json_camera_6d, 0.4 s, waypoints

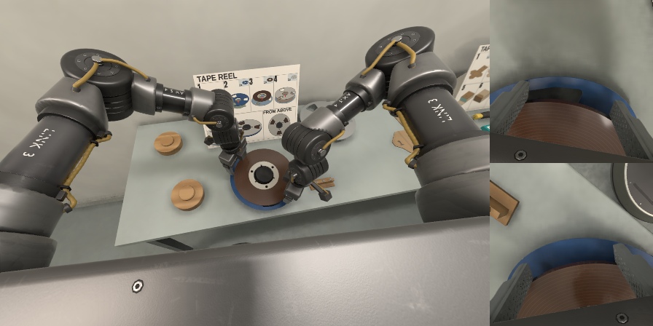R 172 93 629, 6 40 91, -49 81 -32, 90. L -28 -3 693, 13 43 89, 49 -81 32, 90. Base. Head -6 58. Camera 640, 0 -53 -85
{"right": {"position": [0.172, 0.093, 0.629], "rotation": [0.867, 0.433, -0.248, -0.495, 0.808, -0.321], "gripper": 0.090}, "left": {"position": [-0.028, -0.003, 0.693], "rotation": [-0.861, -0.399, 0.316, 0.493, -0.808, 0.323], "gripper": 0.090}, "base": [0.000, 0.000, 0.000], "head": [-0.107, 1.012]}

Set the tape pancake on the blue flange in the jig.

{"right": {"position": [0.171, 0.087, 0.628], "rotation": [0.867, 0.446, -0.222, -0.498, 0.770, -0.399], "gripper": 0.090}, "left": {"position": [-0.023, -0.006, 0.688], "rotation": [-0.864, -0.391, 0.317, 0.495, -0.772, 0.398], "gripper": 0.090}, "base": [0.000, 0.000, 0.000], "head": [-0.107, 1.012]}
